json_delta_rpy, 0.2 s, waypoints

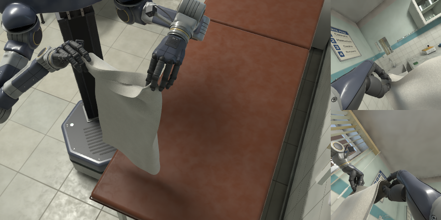R 497 -41 1312, 91 42 0, 0 0 100, 0, tips 22 58 118, 21 73 125, 5 42 123, -12 53 121, -28 103 103. L 638 102 1333, 39 -52 -76, -62 46 -63, 6, tips 14 -36 123, 23 -49 125, 4 -65 124, -13 -48 122, -27 -49 109. Camera 1214 -85 2073, -53 21 -82, 36 93 0

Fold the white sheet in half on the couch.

{"right": {"position": {"x": -3.0, "y": -2.9, "z": -15.7}, "rotation": {"roll": 0.0, "pitch": 0.1, "yaw": 0.1}, "thumb": {"thumb_x": -5.1, "thumb_y": -1.7, "thumb_z": 0.9}, "index": {"index_x": -0.2, "index_y": -3.4, "index_z": -0.7}, "middle": {"middle_x": 0.0, "middle_y": 0.7, "middle_z": 0.2}, "ring": {"ring_x": 0.0, "ring_y": -0.1, "ring_z": 0.0}, "little": {"little_x": 0.1, "little_y": 0.1, "little_z": -0.2}}, "left": {"position": {"x": -2.9, "y": -2.8, "z": -10.7}, "grip": 0.00, "thumb": {"thumb_x": 2.6, "thumb_y": -10.2, "thumb_z": -3.1}, "index": {"index_x": -2.9, "index_y": 11.2, "index_z": -5.1}, "middle": {"middle_x": 0.1, "middle_y": 0.6, "middle_z": 0.6}, "ring": {"ring_x": 0.2, "ring_y": 0.1, "ring_z": -0.2}, "little": {"little_x": -0.8, "little_y": -0.7, "little_z": 0.0}}}
